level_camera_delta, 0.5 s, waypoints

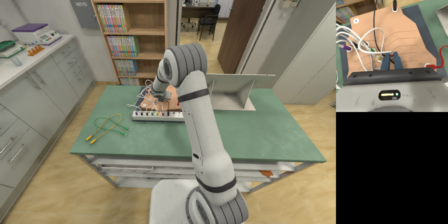R -25 616 694, 14 79 60, 97 1 -23, 11. Base. Head 0 48. Camera 690, 0 74 67, 100 0 0

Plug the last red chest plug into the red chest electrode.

R502517499499500500489 B500500500
